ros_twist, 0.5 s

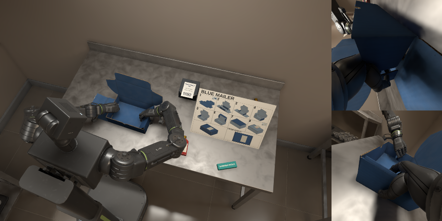R 476 -107 29, -24 16 -96, -3 98 17, 45, tips 12 15 104, 18 70 106, 4 75 105, -11 72 102, -22 69 93. L 505 120 29, 74 16 -66, -21 98 1, 0, tips 8 -28 92, 17 -38 88, 5 -38 53, -9 -36 47, -19 -36 42. Base. Camera -162 -494 1444, 46 19 -87, 37 -93 0

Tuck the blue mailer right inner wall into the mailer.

right_twist: {linear: {x: -0.001, y: -0.011, z: -0.006}, angular: {x: -0.23, y: 0.01, z: -0.01}}
right_gripper: {position: 0.017}
right_thumb: {thumb_x: 0.001, thumb_y: 0.022, thumb_z: -0.005}
right_index: {index_x: 0.000, index_y: -0.019, index_z: -0.003}
right_middle: {middle_x: 0.000, middle_y: -0.015, middle_z: -0.001}
right_ring: {ring_x: 0.000, ring_y: -0.008, ring_z: -0.001}
right_little: {little_x: 0.001, little_y: -0.015, little_z: 0.000}
left_twist: {linear: {x: 0.000, y: 0.000, z: 0.000}, angular: {x: 0.00, y: 0.00, z: 0.00}}
left_gripper: {position: 0.000}
left_thumb: {thumb_x: 0.000, thumb_y: 0.000, thumb_z: 0.000}
left_index: {index_x: 0.000, index_y: 0.000, index_z: 0.000}
left_middle: {middle_x: 0.000, middle_y: 0.000, middle_z: 0.000}
left_ring: {ring_x: 0.000, ring_y: 0.000, ring_z: 0.000}
left_little: {little_x: 0.000, little_y: 0.000, little_z: 0.000}
cmd_vel: {linear: {x: 0.000, y: 0.000}, angular: {z: 0.000}}
